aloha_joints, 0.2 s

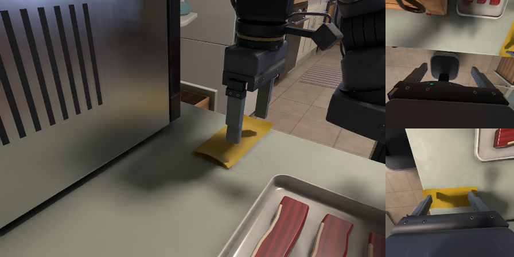R joints 6 33 1 82 -22 64 -85, 525 -298 922, 0 0 -100, 100 -2 0, 90. L joints -42 38 -3 73 -14 82 43, 443 -45 1054, 0 0 -100, 0 -100 0, 110. Torso joints 470. Camera 902 -153 1130, -72 -48 -49, -57 82 2
[-0.727, 0.655, -0.051, 1.282, -0.241, 1.436, 0.744, 1.00, 0.107, 0.575, 0.009, 1.438, -0.392, 1.123, -1.483, 0.82, 0.470]

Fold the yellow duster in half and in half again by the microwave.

[-0.728, 0.654, -0.051, 1.282, -0.241, 1.436, 0.744, 1.00, 0.109, 0.604, 0.004, 1.457, -0.399, 1.073, -1.459, 0.69, 0.470]
